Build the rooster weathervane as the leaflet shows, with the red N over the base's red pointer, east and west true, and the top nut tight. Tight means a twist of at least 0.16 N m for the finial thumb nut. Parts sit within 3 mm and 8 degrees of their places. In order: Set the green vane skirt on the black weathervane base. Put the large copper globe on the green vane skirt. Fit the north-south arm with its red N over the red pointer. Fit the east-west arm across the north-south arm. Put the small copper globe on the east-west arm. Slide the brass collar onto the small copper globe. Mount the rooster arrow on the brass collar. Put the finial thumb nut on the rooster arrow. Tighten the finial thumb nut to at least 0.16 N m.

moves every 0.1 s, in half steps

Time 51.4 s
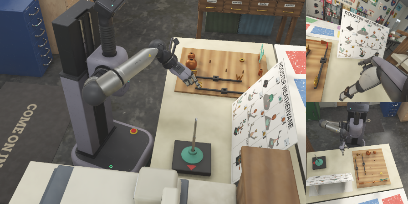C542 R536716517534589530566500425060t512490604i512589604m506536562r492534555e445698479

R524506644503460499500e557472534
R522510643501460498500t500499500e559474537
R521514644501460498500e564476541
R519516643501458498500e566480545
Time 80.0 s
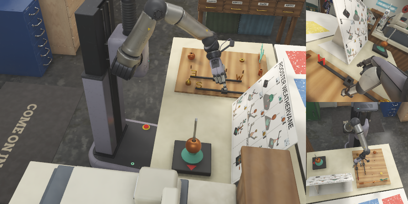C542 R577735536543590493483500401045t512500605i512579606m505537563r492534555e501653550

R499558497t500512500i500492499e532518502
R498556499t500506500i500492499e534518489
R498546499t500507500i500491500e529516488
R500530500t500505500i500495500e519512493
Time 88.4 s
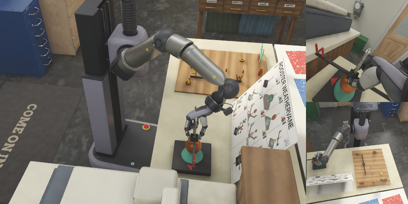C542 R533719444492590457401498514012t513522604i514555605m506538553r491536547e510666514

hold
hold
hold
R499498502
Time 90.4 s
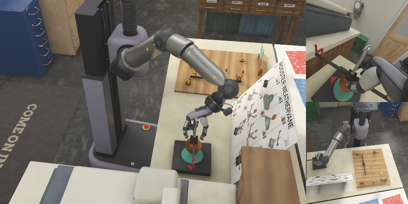C542 R533719446493590457401498514025t513513604i513565605m506536562r492534555e510665515

R507448551500498500500
R514440565500494500500e495472557
R521440579500486500500e495470572
R533448590500476500500e499474591
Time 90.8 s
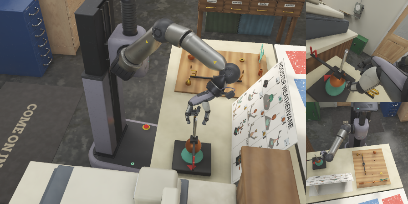C542 R536710456495590456400499509025t513513604i513565605m506536562r492534555e509661523

R545460598500466500500e496476596
R552470602500458500500
R555474605501454498500
R558476604501454498500e471478568
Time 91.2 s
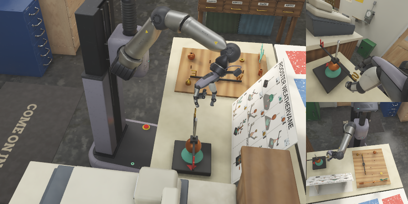C542 R545705473506590456401499485025t513513604i513565605m505536562r492534555e507657539

R558476604501452498500e470482559
R555480605500452500500e469484556
R552486605500452500500e466486547
R548492607501452498500e464482529
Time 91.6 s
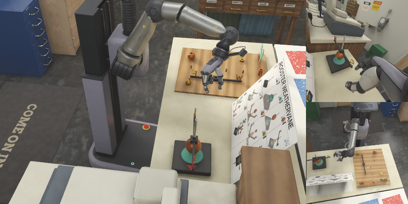C542 R555702491517590459409499459025t513513604i513565605m506536562r492534555e502654549

R546500608501452498500e461480512
R540506609501452498500e463482504
R536516611501452498500e468484498
R531524612500452500500e473488494
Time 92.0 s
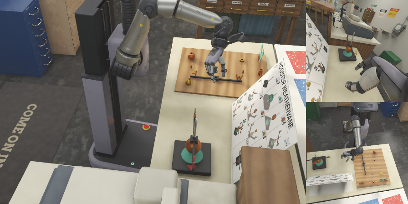C542 R562703506527590465422499438025t513513604i513565605m505536562r492534555e496651551

R527532614502452501500e479490495
R524540615502452501500e486492495
R520546617503454499500e491496499
R517552618501452498500e498498496
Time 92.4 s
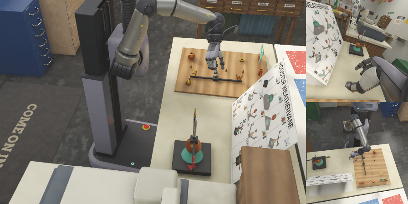C542 R566710526535590474442499419025t513513604i513565605m505536562r492534555e493649550

R514554618501452498500e506502499
R513556617500452500500e515506496
R514556618502452501500e523510501
R513560605502456501500e531514501
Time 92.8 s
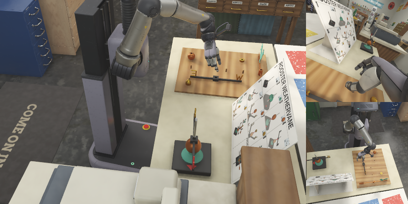C542 R569720548541590486469499405025t513513604i513565605m506536562r492534555e495650550

R511568587502464501500e539520502
R507570561501476498500e538520504
R504564534501486498500
R502546516
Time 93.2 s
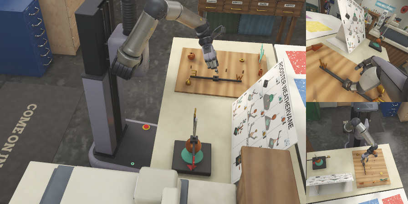C542 R571731558543590492483500401025t513513604i513565605m505536562r492534555e501653551

R499524504
hold
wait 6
R500500500
R499502497
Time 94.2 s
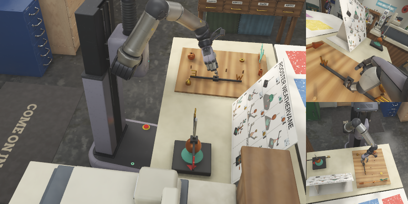C542 R571733558543590493483500401025t513513604i513565605m506536562r492534555e502654552

hold
hold
hold
hold
R500514500
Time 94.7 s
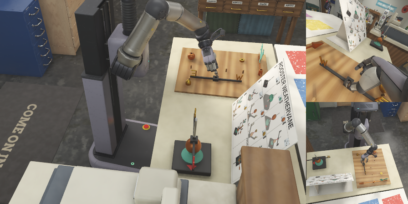C542 R571734558543590493483500401025t513513604i513565605m506536562r492534555e502654552

R500528500
R500544500
R499550502
R499546502
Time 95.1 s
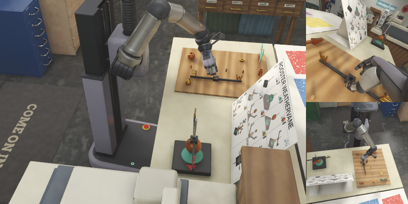C542 R571739558543590493483500401025t513513604i513565605m506536562r492534555e505656554

R497538501e518514505
R498524499e513510499
Re507506497
hold
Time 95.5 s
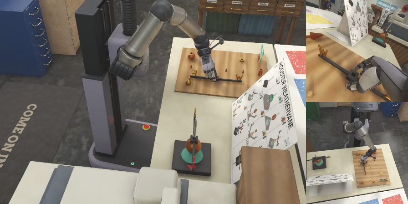C542 R571745558543590493483500401025t513513604i513565605m506536562r492534555e507658555

Rt500504500i500496500
Rt500505500
Ri500495500
Rt499504500i499495500
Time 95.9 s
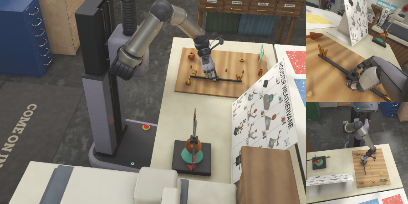C542 R571745558543590493483500401019t513517604i513561605m506536562r492534555e507658555

Ri499495500
Rt500503500i500495500
Rt500504500i500495500
Rt500499500i500495500
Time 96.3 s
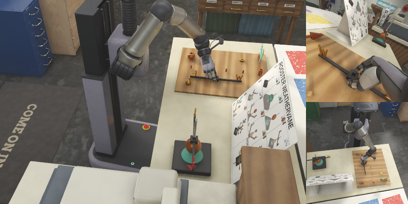C542 R571745558543590493483500401014t513519604i513556605m506536562r492534555e507658555

Rt500500501i500499500
Rt500507499i501493498m500500499
Rt501515497i502488496m500500497r500500497
Rt502518494i503484494
Rt502517495m500500497
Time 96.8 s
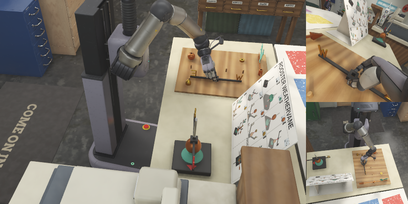C542 R571745558543590493483500401012t513521604i513554605m506537560r492534553e507658555

Rt502518495i503483494m500500497r500500498
Rr500500498
Rm500500497r500500498
hold
Rm500500497r500500498
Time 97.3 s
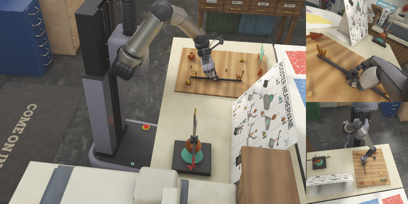C542 R571745558543590493483500401012t513521604i514554605m506537556r492534550e507658555

hold
R499490502
R500474500m500501498r500501498
R500452500
R499436497
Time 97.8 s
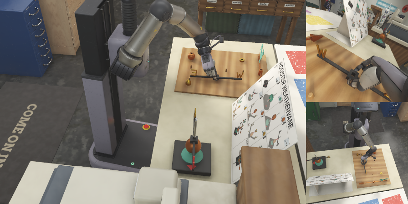C542 R571743558543590493483500401012t513521604i514554605m506537553r492535548e505657554

R497424483
R496420463e463470455
R494412441e456468439
R492406422
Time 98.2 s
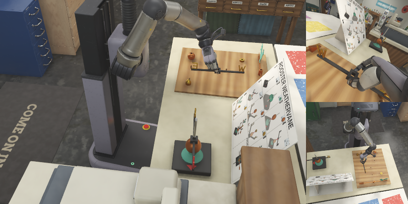C542 R570729553543590493483500401012t513521604i514554605m506538553r492535547e499652548

R490400411
R490398407500498500500
R489398406e442484425
R490398407e453496405
